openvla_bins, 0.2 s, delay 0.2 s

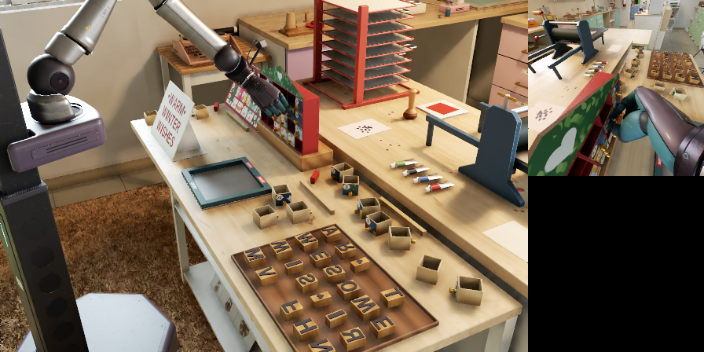R 69 -196 1618, 56 53 63, 46 43 -78, 0, tips 15 36 123, 16 57 124, 6 43 71, -10 40 63, -21 39 57. Base. Camera 788, -3 -87 -49

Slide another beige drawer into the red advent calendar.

129 128 128 128 128 128 22 128 128 128 128 130 128 128 128 128 128 128 128 128 128 128 128 128 128
